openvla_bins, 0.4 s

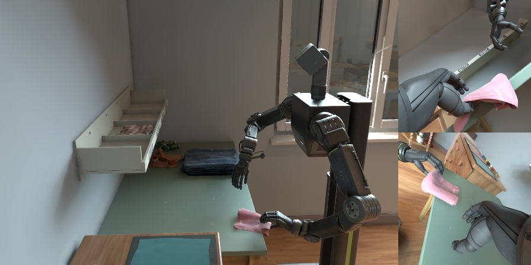R 212 253 1710, 3 95 31, -52 28 -81, 50, tips 12 8 104, 18 71 106, 3 71 105, -11 71 102, -23 73 92. L 279 387 1511, -89 35 31, 42 89 20, 26, tips 13 -20 104, 18 -58 105, 3 -59 105, -10 -59 102, -23 -61 92. Base. Camera 867, -2 -95 -31

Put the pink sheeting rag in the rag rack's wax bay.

128 128 128 128 128 128 158 128 128 128 128 128 128 128 128 128 128 128 128 128 128 128 128 131 120 128 128 128 85 128 128 128 128 128 128 128 128 128 128 128 128 128 128 128 128 128 128
